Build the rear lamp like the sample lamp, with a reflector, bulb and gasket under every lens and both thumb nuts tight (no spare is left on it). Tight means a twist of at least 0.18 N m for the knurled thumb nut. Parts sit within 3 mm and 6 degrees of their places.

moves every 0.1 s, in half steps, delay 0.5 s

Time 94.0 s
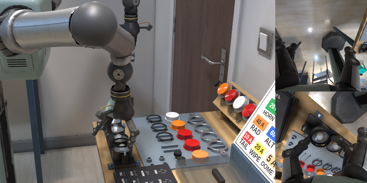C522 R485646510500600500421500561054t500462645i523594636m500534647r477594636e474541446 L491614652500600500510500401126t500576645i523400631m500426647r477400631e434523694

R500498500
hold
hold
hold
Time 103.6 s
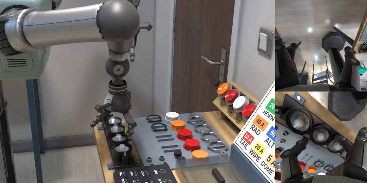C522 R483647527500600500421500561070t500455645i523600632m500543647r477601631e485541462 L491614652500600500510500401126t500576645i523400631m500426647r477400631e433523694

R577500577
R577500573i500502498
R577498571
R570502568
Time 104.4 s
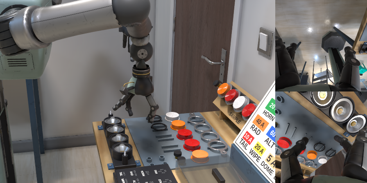C522 R505640549500600500421500561070t500455645i523598633m500543647r477603629e494536486 L491614652500600500510500401126t500576645i523400631m500426647r477400631e433523694

R500522498
R498504496
hold
hold
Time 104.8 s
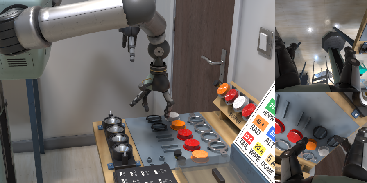C522 R518645562499600500421500561070t500455645i523598633m500543647r477603629e497541499 L491614652500600500510500401126t500576645i523400631m500426647r477400631e433523694

R498516498
R498532496
R500532496
R500522496
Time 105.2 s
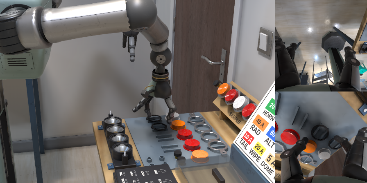C522 R518649563500600500421500561070t500455645i523598633m500543647r477603629e497543500 L491614652500600500510500400126t500576645i523400631m500426647r477400631e433522694

R500514496
R500510496
R498506496
hold
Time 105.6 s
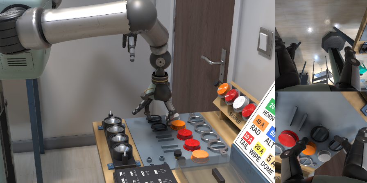C522 R519654562500600500421500561070t500455645i523598633m500543647r477603629e498546501 L491614652500600500510500401126t500576645i523400631m500426647r477400631e433522694

hold
R498500498
hold
hold
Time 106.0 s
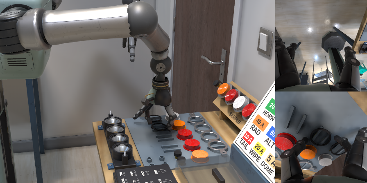C522 R519657562500600500421500561070t500455645i523598633m500543647r477603629e498548501 L491614652500600500510500401126t500576645i523400631m500426647r477400631e433522694

Rt500501500m500498500
Rt500505500m500495500
hold
Rm500495500
Rt500505500m500495500
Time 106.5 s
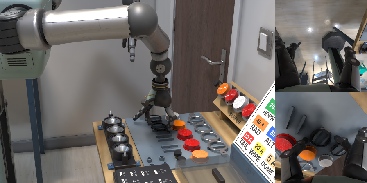C522 R519658562500600500421500561069t500455645i523598633m500542647r477603629e498548501 L491614652500600500510500401126t500576645i523400631m500426647r477400631e433522694

Rt500505500m500495500
Rt500505500m500495500
Rt500505500m500495500
Rt500502499i500504496r500499501
Ri500502498m500496499r500497502
Ri500501499r500496503
Rt500502500i500501499r500497503
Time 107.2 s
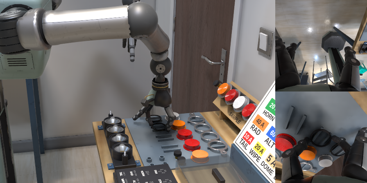C522 R519658562500600500421500561056t500462645i523598633m500536647r477603629e498548501 L491614652500600500510500401126t500576645i523400631m500426647r477400631e433522694

Ri500501499r500494504
hold
hold
R498468496
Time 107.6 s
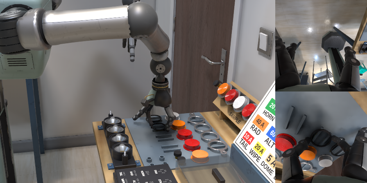C522 R519658562500600500421500561055t500462645i523597634m500535647r477600631e498548501 L491614652500600500510500401126t500576645i523400631m500426647r477400631e433522694

R496440494
R494428494i500503498r500499501
R483436491e491458489
R459452481
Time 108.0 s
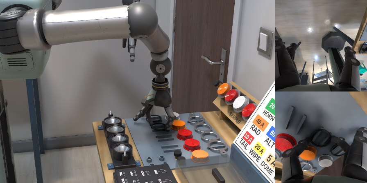C522 R519658562500600500421500561055t500462645i523595636m500534646r477594635e498548501 L491614652500600500510500401126t500576645i523400631m500426647r477400631e433522694

R432468468
R413484457
R405494452
R401498452e487494459
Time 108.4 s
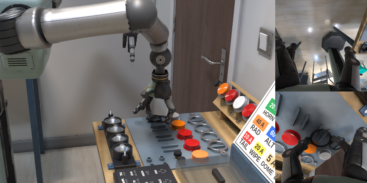C522 R518646561500600500421500561055t500462645i523595636m500534646r477593636e496540497 L491614652500600500510500401126t500576645i523400631m500426647r477400631e433522694

R403498456
R411502461
R426510467
R452522477
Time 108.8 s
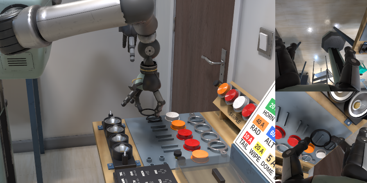C522 R503640554501600500421500561055t500462645i523597634m500534646r477593637e494537486 L491614652500600500510500401126t500576645i523400631m500426647r477400631e434522694

R477528487
R492524497
R496516498
R498508498
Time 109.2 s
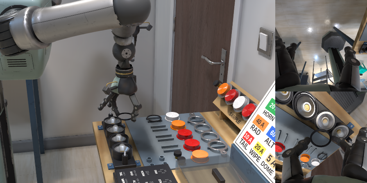C522 R483641546501600501421500561055t500462645i523597634m500534646r477593637e492537480 L491614652500600500510500401126t500576645i523400631m500426647r477400631e433523694

R498504498
hold
hold
hold
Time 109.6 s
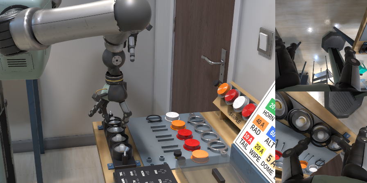C522 R479646544500600500421500561055t500462645i523597634m500534646r477593637e493541480 L491614652500600500510500401126t500576645i523400631m500426647r477400631e433523694

Rt500501500m500498500
Rt500501500m500499500
Rt500499500m500501500
Rm500501500
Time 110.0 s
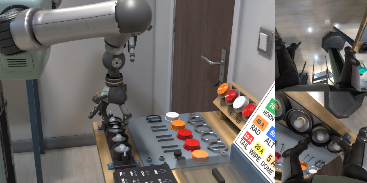C522 R479647543500600500421500561055t500462645i523597634m500535646r477593637e493541480 L491614652500600500510500401126t500576645i523400631m500426647r477400631e433523694

Rt500498500m500501500
Rt500498500m500502500
Rt500495500m500505500r500501500
Rt500494500i500503498m500507500r500505496
Rt500495500i500504496r500507495
Ri500504496m500504500r500507494
Ri500504496r500506495
Ri500504496
R504484506500502500500i500507494
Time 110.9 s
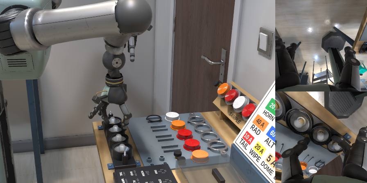C522 R479647543500600500421500561062t500459645i523597634m500538646r477594636e493541480 L491614652500600500510500401126t500576645i523400631m500426647r477400631e433523694

R517458515500504500500e495466508
R536454536500506500500i500504496
R558474563500508500500
R571494578500508500500
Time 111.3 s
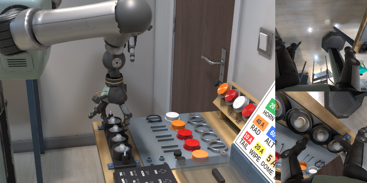C522 R479647543500600500421500561070t500455645i523598634m500543646r477601630e493541480 L491614652500600500510500401126t500576645i523400631m500426647r477400631e433523694

R575500581500508500500
R575498579500510500500
R573496578500510500500e505504580
R567502572500510498500e503506578
